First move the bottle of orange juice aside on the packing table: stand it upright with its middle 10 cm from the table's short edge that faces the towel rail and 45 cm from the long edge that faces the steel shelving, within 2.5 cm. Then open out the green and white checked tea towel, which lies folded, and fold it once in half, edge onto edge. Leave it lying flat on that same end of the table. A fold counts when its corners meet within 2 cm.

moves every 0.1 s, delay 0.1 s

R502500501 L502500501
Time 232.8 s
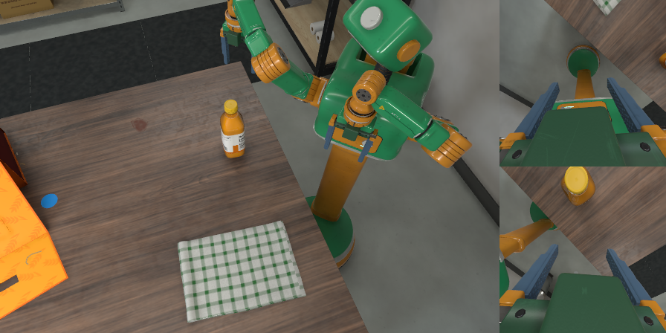C558 R492688454500600501410500544080e512645410 L559692379500600500410500544080e601651355

R502498500 L501498501
R502492500e500492500 L501492500e499492500
R501484501e499484500 L502485500e500484499
R501478501e499479501 L502478501e500479500
R502473501e500478502 L502473501e499477503
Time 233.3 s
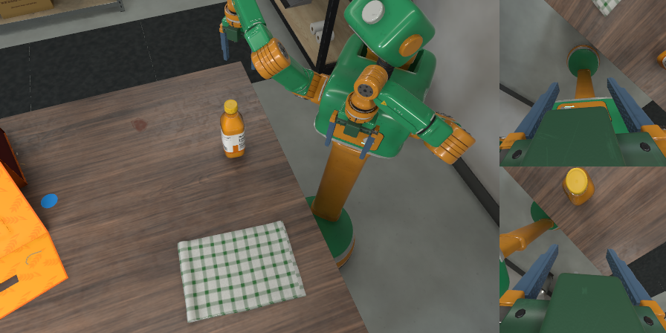C558 R492683454500600501410500544080e512641410 L559688379500600500410500544080e601647355

R502474501e501478502 L502474501e499477502
R502478501e500479500 L502479500e499479500
R502479500e499479500 L501480500e499479500
R501479500e499479500 L501479500e499479500
R501480500e499479500 L502479501e500479500
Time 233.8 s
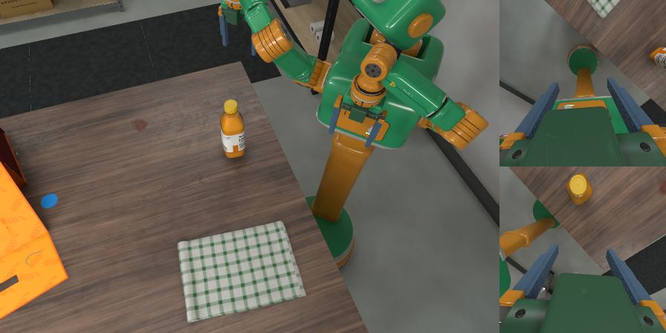C558 R492670454500600501410500544080e513630410 L559675379500600500410500544080e601636356

R502479501e500479500 L502480501e500479500
R502480501e500480500 L502480501e500479500
R502485500e499481498 L502485501e500482498
R502492500e498488497 L502492500e500488497
hold
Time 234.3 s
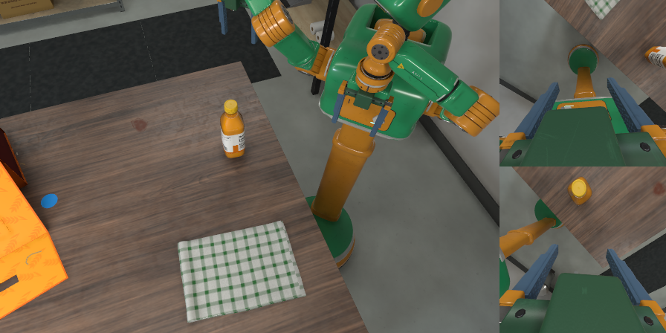C558 R492661454500600501410500544080e512619410 L560665379500600500410500544080e601624355

hold
hold
hold
hold
R502499502500501500500
R504499504500503500500
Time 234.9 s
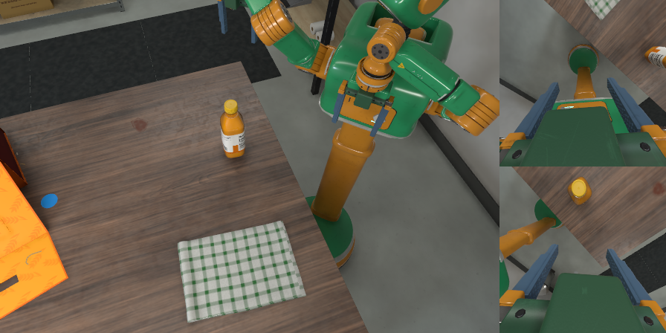C558 R492661454500600501410500544080e512617410 L559665379500600500410500544080e601623355

R507500507501507499500
R510500511503512497500
R513499516504517495500
R517499519505521494500e485508509
R521498522506526494500e482511510
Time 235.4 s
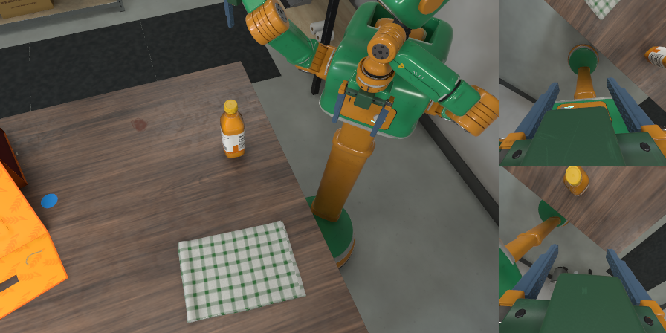C558 R496661459506600504422502562080e510618412 L559665378500600500410500544080e601623355

R526496524509530493500e481512512
R531493524511535491500e480513513
R535490522514539490500e479516516
R539486520517542489500e479518519
R542482516520545488500e479521522
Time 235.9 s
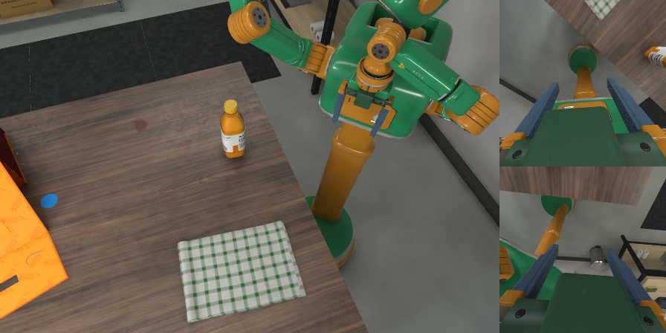C558 R511657471526596514473494596080e500624419 L559665379500600500410500544080e602623355

R543478510523547487500e480523525
R543473503527550486500e482525527
R541469495531552485500e484528531
R536466487535553483500e488528534
R529464478538552481500e492530536
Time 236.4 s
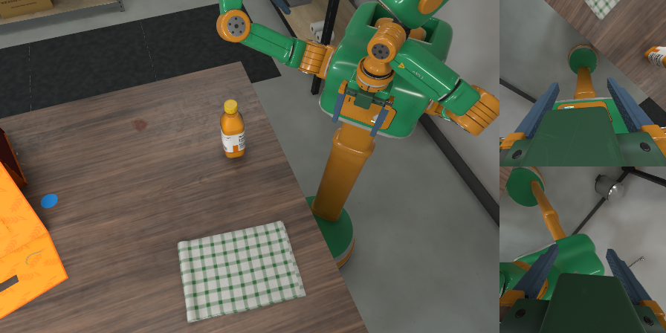C558 R532643473562577516549446568080e490636432 L559665379500600500410500544080e602623355

R521462467540551477500e497532540
R511463448530544473500e501531538
R500472433506531476500e504525530
R492486430485519488500e505516521
R487499436475512499500
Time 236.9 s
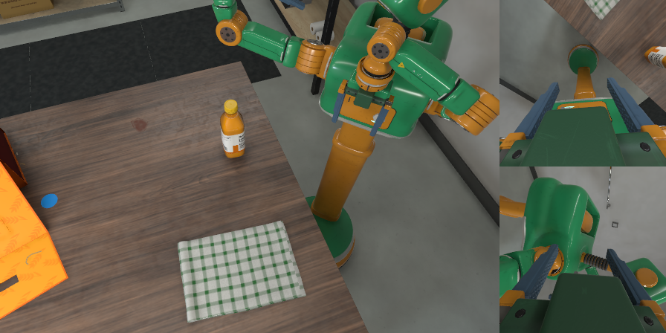C558 R538626448591540488540409499080e489651450 L559665379500600500410500544080e602623355

R483507441473510506500
R478515445474509511500
R473523451476508515500
R469530458479507519500
R468535465482504523500
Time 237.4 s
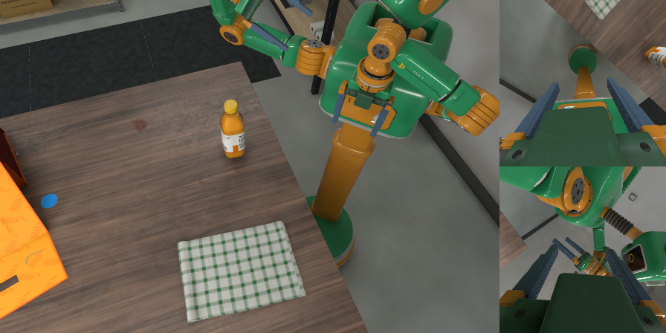C558 R525633418581540457555422531080e491655456 L559665378500600500410500544080e602623355

R468540472485501526500
R468544479488498527500
R468546487492496527500
R470546495495493527500e507500510
R472545502497490526500e508498511
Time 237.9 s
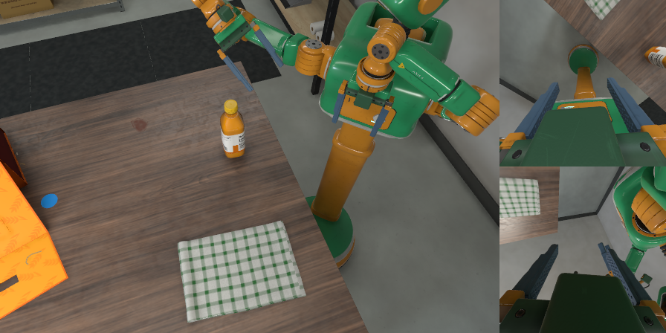C558 R507655406560561447580462546080e494657462 L559665378500600500410500544080e602623355

R474544508499487525500e507497509
R477541513501485524500e506497507
R480538516503484521500e506497507
R483534518504484518500e505499506
R486530520504484516500e505499506
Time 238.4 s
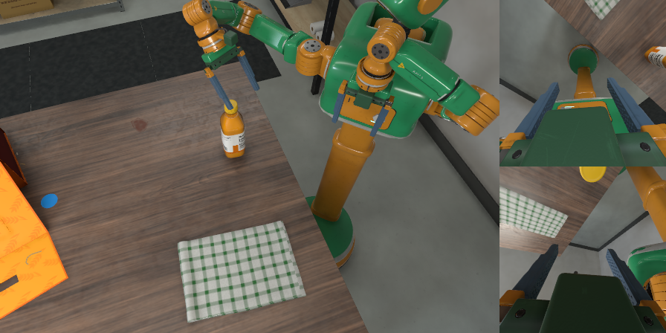C558 R494677411543581460574493566080e498656466 L559665379500600500410500544080e602623355

R488526521505484514500e505497505
R490522521505485511500e504497504
R492519520505486509500e503498503 L502500501
R494515517504488507500e503498503
R496511514504490505500e503496502
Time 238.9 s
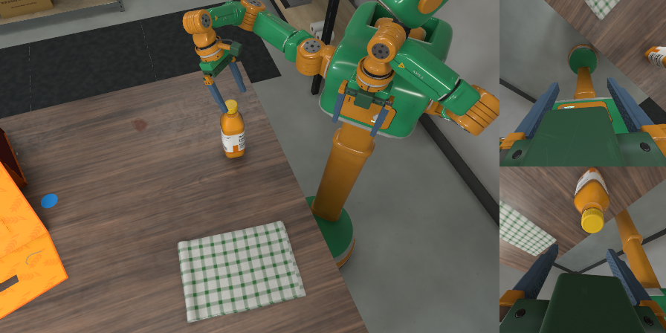C558 R488690422533592477554501584080e500655469 L559665379500600500410500544080e602623355

R498508511503492504500e502496501
R499506508503495503500e501500501
R500503505502497502500
hold
R502500501500500500500
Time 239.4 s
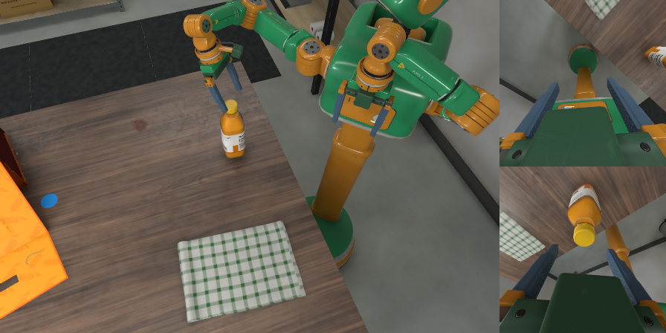C558 R486694426531594485544500590080e501654470 L559665379500600500410500544080e602623355

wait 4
R503499500
R503499501
hold
hold
R502502500
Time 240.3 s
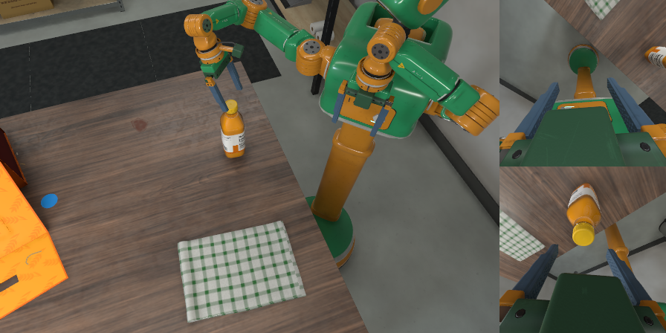C558 R487694426531594485545500589080e502654470 L559665379500600500410500544080e602623355

R502513500e504495503
R501525501e506495505
R501528502
R501524501
R502513501
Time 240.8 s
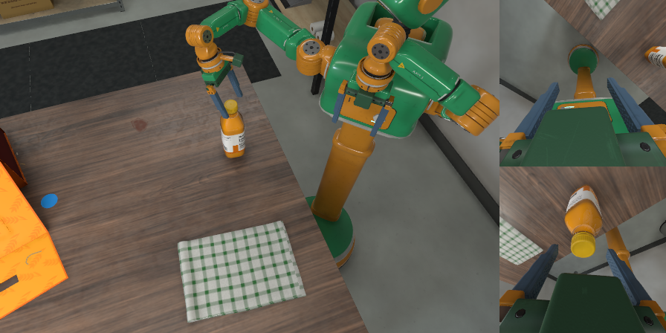C558 R486703426531594485545500590080e503652472 L559665379500600500410500544080e602623355

hold
hold
R501500500499500500460
R501500500499500500460
R501500501500500500460
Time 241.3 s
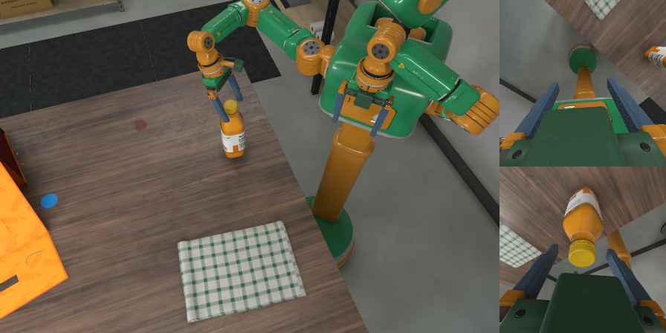C558 R486706427531594485545500589074e504653472 L560665379500600500410500544080e602623355

R502500501500499500460
R502500501500499500490
R502500501500500500490
R502499501500500500490
R502494501
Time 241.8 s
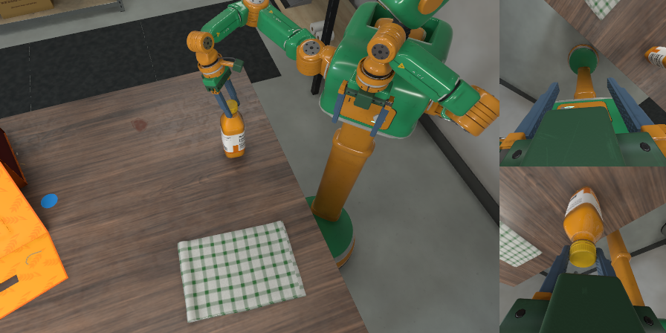C558 R486706427531594484544500590040e504653472 L559665378500600500410500544080e602623355

R502489501
R502490500
R503494500
R503494500
hold
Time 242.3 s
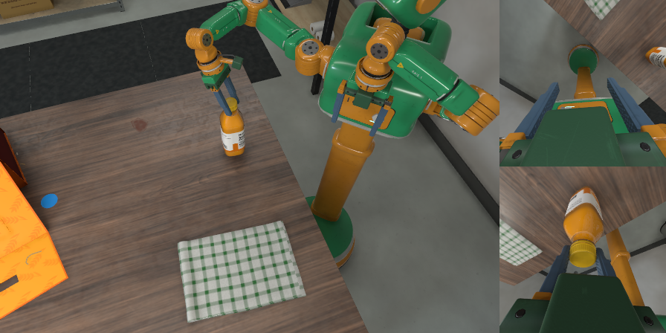C558 R486704427531594485544500590040e504652472 L559665379500600500410500544080e602623355

hold
hold
R512492499500503501500 L506509482498506503460e513503492
R524488497500506501500 L510517462496512506460e528506483
R534490495500508500500 L514520453495514507460e532511480
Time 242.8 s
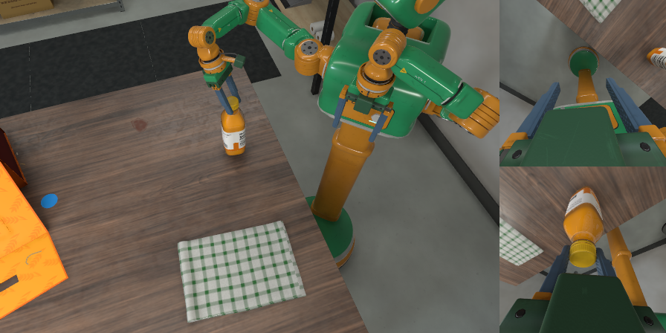C558 R488702426529594484547501588040e505652473 L559667374498600498413499550065e604624353

R537494494500509499500 L515519452494515507480e529516481
R532498496500508498500 L513520453494515506500
R524502498500506498500 L510520455494514506500
R514505499500504499500 L509520456493514506500
R507506500 L510520455493515506500
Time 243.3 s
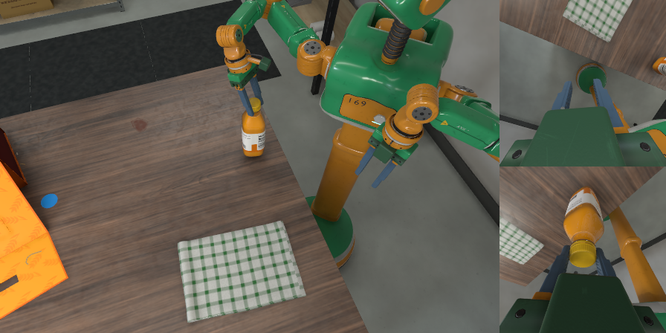C558 R504702424528594480558500581040e513651479 L565678348483598493430493572035e621634343

R504507500500501500500 L512520454493515506500
R503506501 L513520454493514506500
R503502501 L513520454494514506500
R502499501 L513520455494514506500
L512520455493514506500
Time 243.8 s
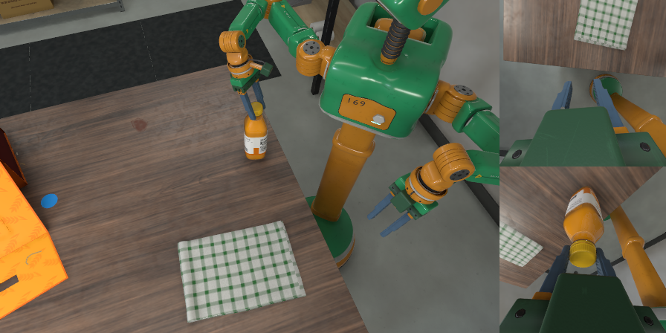C558 R505706423528594480559500581040e514652479 L569688324469595491454494588035e635648339

L512519455493514506500
L512519456493514506500
L511518459494513506500
L508512473495508504500
hold
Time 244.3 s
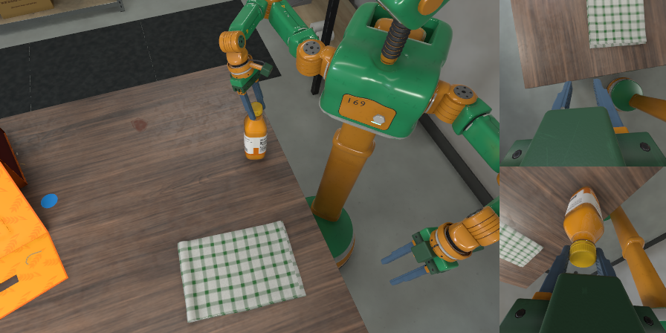C558 R505706423528594480559500581040e514652479 L574698302456589492478498598035e639656339

L503500499
hold
hold
hold
hold
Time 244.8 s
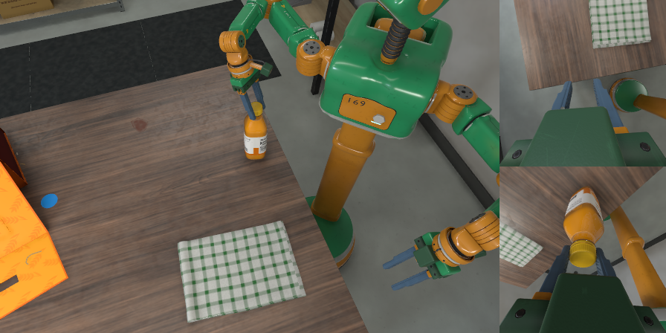C558 R505706424528594480559500581040e514652479 L574698301456589490479500598035e639657339

L503500500
hold
hold
hold
R502500501500500500530
hold
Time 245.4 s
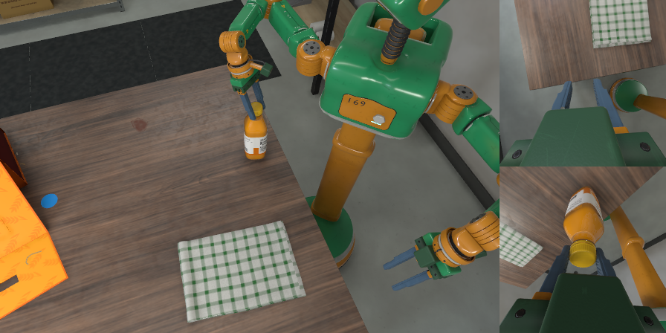C558 R505706424528594480559500581040e514651479 L574698300456589490479500598035e639657339

hold
hold
R500491500
R500476498499501500500
R501470494499504500465
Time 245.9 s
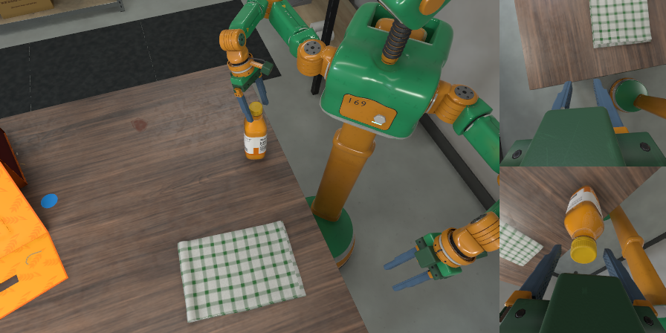C558 R505703423528594480559500581070e514651479 L575698300456589490479500598035e639657339

R502475489499508500500
R502485482499512500500
R501493476498516499500
R501497472497518499500
R500499471497518500500
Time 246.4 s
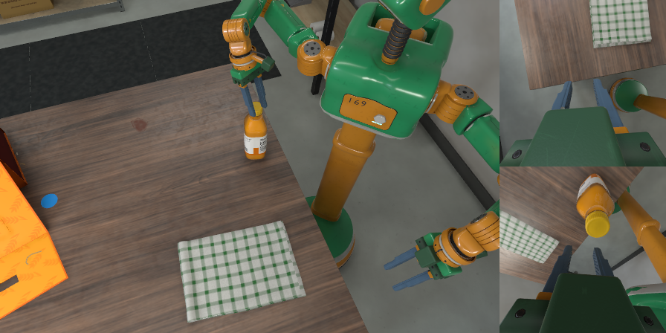C558 R505694414523594473574501567035e511649477 L575698300456589490479500598035e639657339

R500500471497518500500
R501499472497519500500
R502499471496519500500
R502500470496519499500
R502502468496518500500
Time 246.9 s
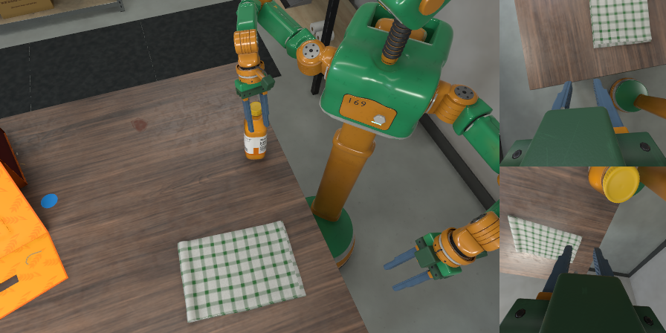C558 R505694398512592464592503538035e504646471 L575698300456589490479500598035e639657339

R505505465497517500500
R509508462497516500500
R511510461496515500500
R512511458495515500500e475554432
R514512454495516500500
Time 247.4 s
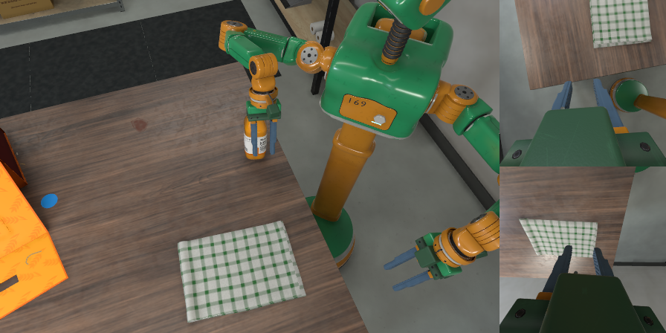C558 R508698379501591459599503510035e488658450 L575698300456589490479500598035e639657339

R517513452496516501500
R519514452496516500500e511521434
R519514452496516500500e515510444
R517514453496516500500e518503451
R516515453496516500500e523503454
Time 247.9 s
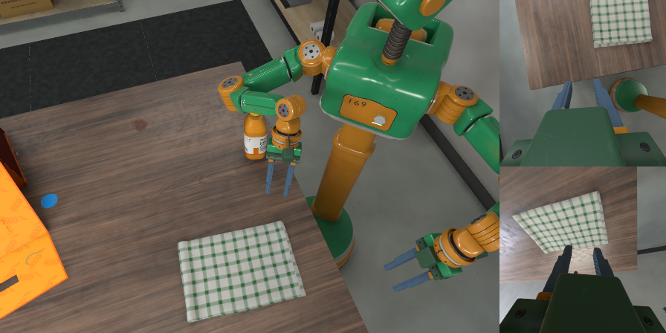C558 R516707353489590457598503480035e490674414 L575698300456589490478500598035e640657339

R516515453496516500500
R516516453496515500500
R516515453496515500500
R517515452495516500500
R517515453495515500500
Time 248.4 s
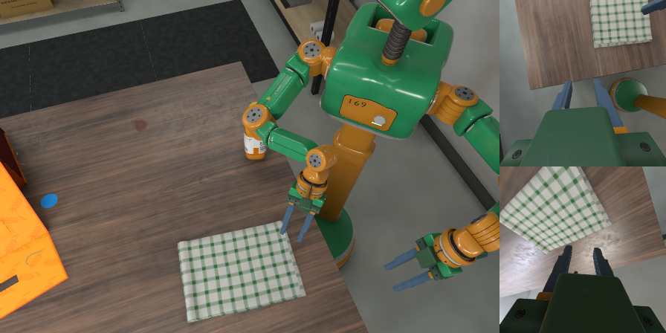C558 R525716327476589460588502452035e506676391 L575698300456589490478500598035e640657339

R515513458496513500500
R508507475496508500500
hold
hold
hold
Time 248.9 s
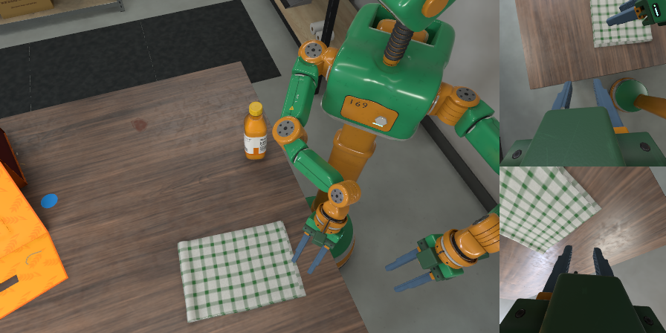C558 R530721313469587461579501439035e523674381 L575698300455589490479500598035e640657339

hold
L501500501
hold
R499500502
hold
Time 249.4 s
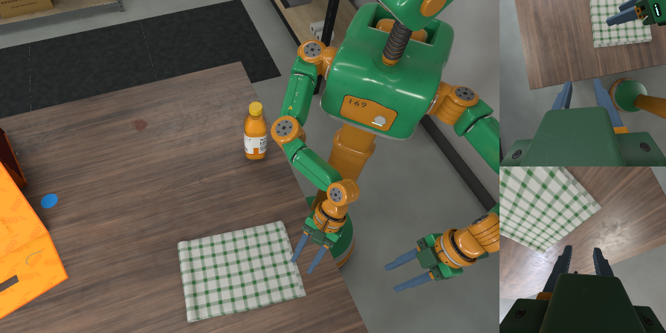C558 R530721313470587461579500439035e523674381 L575698300455589490479500598035e640657339

hold
hold
hold
R500502502 L500502502
R500507502e502507499 L500508502e498507499
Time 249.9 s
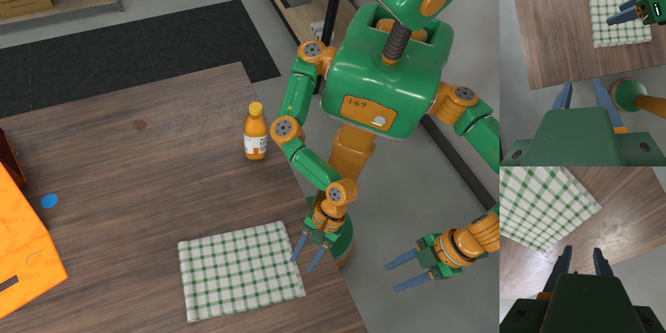C558 R529721313470587460579500439035e523674381 L575698300455589490479500598035e640657339

R500515502e502515499 L500515502e497515499
R499522502e502521499 L499521502e497521499
R499525502e502522500 L499525502e498523499
R499521502e502519500 L499521502e498520499
R500516502e501516499 L500516502500500500500e498516499
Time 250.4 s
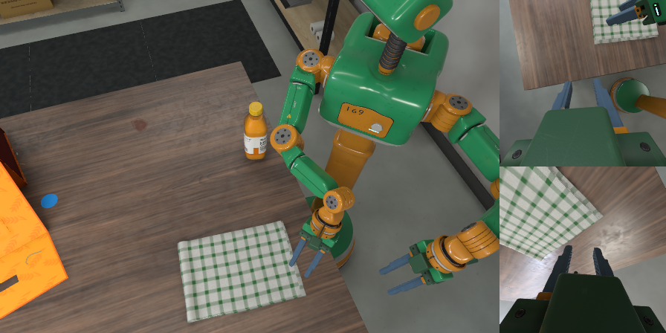C558 R529731313469587461579500439035e523683382 L575709300455589490479500598035e640665339

R500516502e501517499 L500516502e497517499
R500518502e501519499 L500518502e498519499
R500521502e502520499 L500521502e498521499
R499520502e501520499 L500520502e498521499
R499520502e501520499 L500520502e498521499
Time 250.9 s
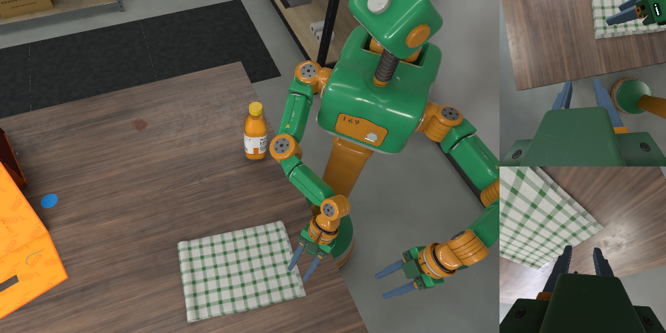C558 R529741313470587461579500439035e523693382 L575719300455589490479500598035e640675339

R500518502e501520499 L499518502e497520499
R500514502e501517498 L499513502e496518499
Re501509499 L500506502
hold
hold
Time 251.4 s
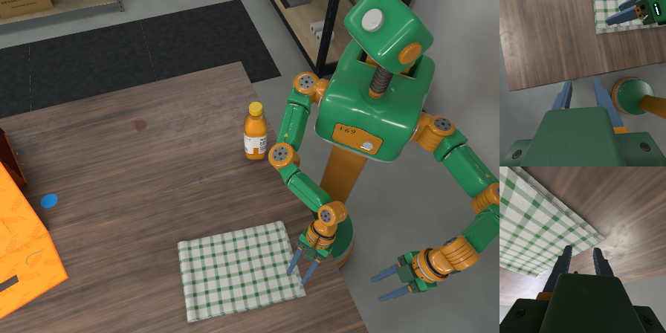C558 R529748313470587461579500439035e523702381 L575726300455589490479500598035e640684339

hold
hold
R492509496500501500500 L499500501
R485518491501501500500
R485519490501501499500
R489515493
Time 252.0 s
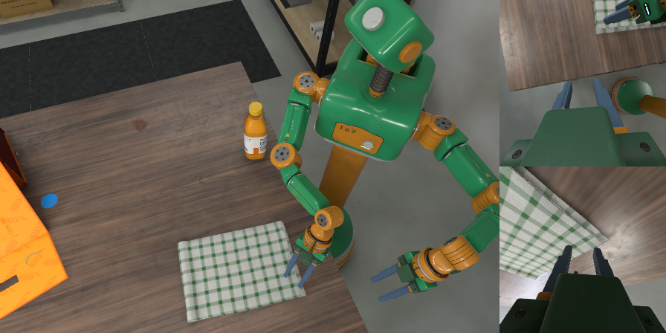C558 R526752311469587462579501438035e524702381 L575726300455589490479500598035e640684339

R494512497
R498509500
R499505502
hold
hold
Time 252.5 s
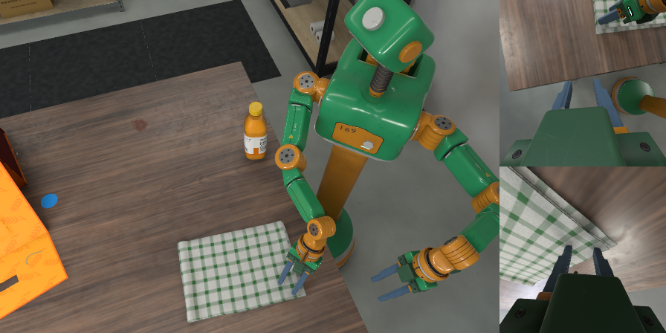C558 R523757309470587462578500438035e527703381 L575725300455589490479500598035e640684339

hold
R499503502501500500490
hold
hold
hold
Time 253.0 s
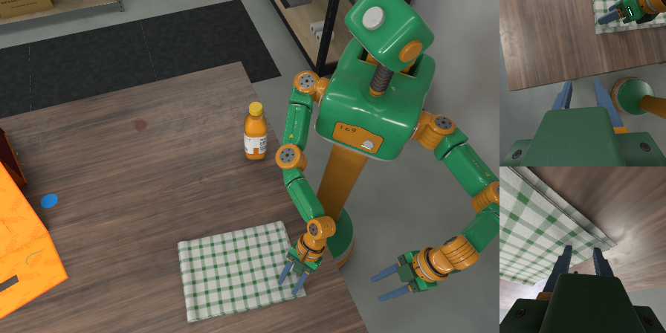C558 R523757308470587462578500438034e527703380 L575726300455589490479500598035e640684339

hold
hold
R498502502500500500497
hold
hold
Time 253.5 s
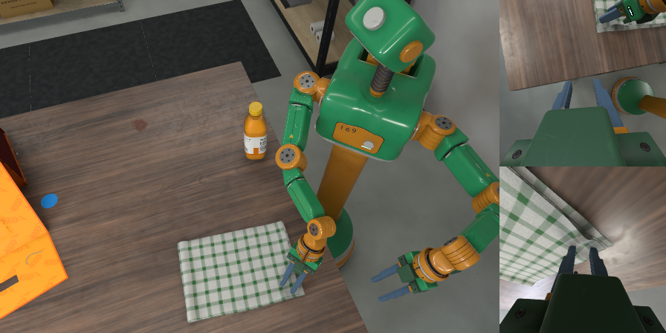C558 R524757308470587461579500438022e527703380 L575726300455589490479500598035e639684339

hold
R498503503501501500490
hold
R499502503501500500497
hold
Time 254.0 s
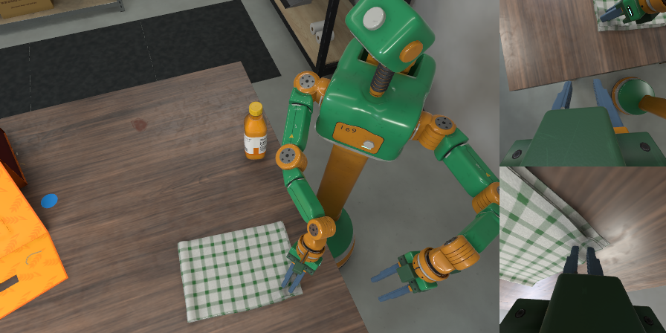C558 R524757308470587462578500438010e527703380 L575726300455589490479500598035e639684339

R498503503500500500495
R498502503500500500495
hold
hold
hold
hold
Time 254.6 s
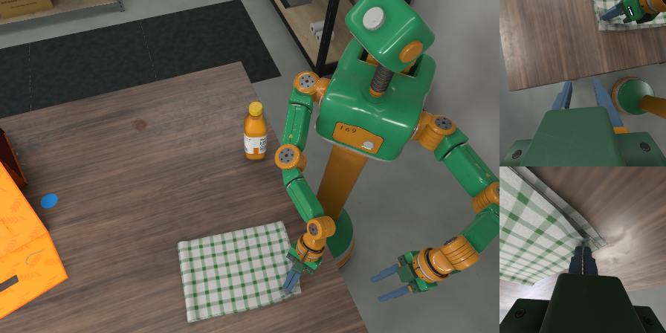C558 R523757308470587461579500438002e527703381 L575726300455589490479500598035e640684339

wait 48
R493489509502501500500
R488476515503501499500
R484472518505500496500
R483477521508500494500
R481482523510500493500
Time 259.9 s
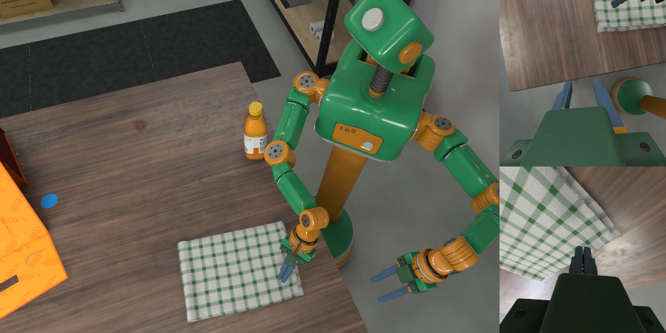C558 R518749313474590466578500438001e520700382 L575726300455589490479500598035e640684339

R479486525512500492500
R477492527513500491500
R475499529512501491500
R473506531511501492500
R472512533510500493500
